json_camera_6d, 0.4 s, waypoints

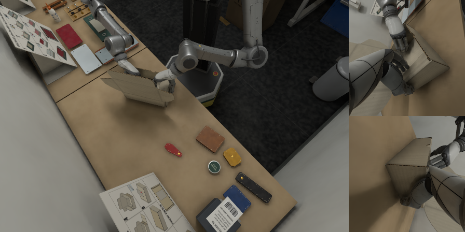R -233 -144 984, -22 91 34, 96 27 -12, 29, tips 15 27 134, 24 72 135, 7 72 135, -11 68 131. L -54 -118 928, -4 73 68, 98 16 -11, 54, tips 13 -15 134, 25 -86 135, 7 -86 135, -12 -87 131. Base. Camera 1654, -5 -40 -91
{"right": {"position": [-0.233, -0.144, 0.984], "rotation": [0.199, -0.301, 0.932, 0.956, 0.270, -0.117], "gripper": 0.029, "thumb": [0.015, 0.027, 0.134], "index": [0.024, 0.072, 0.135], "middle": [0.007, 0.072, 0.135], "ring": [-0.011, 0.068, 0.131]}, "left": {"position": [-0.054, -0.118, 0.928], "rotation": [0.193, -0.665, 0.721, 0.980, 0.161, -0.114], "gripper": 0.054, "thumb": [0.013, -0.015, 0.134], "index": [0.025, -0.086, 0.135], "middle": [0.007, -0.086, 0.135], "ring": [-0.012, -0.087, 0.131]}, "base": [0.000, 0.000, 0.000]}

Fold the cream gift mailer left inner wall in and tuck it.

{"right": {"position": [-0.235, -0.139, 0.992], "rotation": [0.192, -0.272, 0.943, 0.955, 0.273, -0.116], "gripper": 0.029, "thumb": [0.015, 0.027, 0.134], "index": [0.025, 0.073, 0.135], "middle": [0.007, 0.072, 0.135], "ring": [-0.011, 0.068, 0.131]}, "left": {"position": [-0.052, -0.113, 0.935], "rotation": [0.210, -0.668, 0.714, 0.977, 0.170, -0.128], "gripper": 0.052, "thumb": [0.013, -0.017, 0.134], "index": [0.025, -0.086, 0.135], "middle": [0.007, -0.083, 0.135], "ring": [-0.012, -0.083, 0.131]}, "base": [0.000, 0.000, 0.000]}
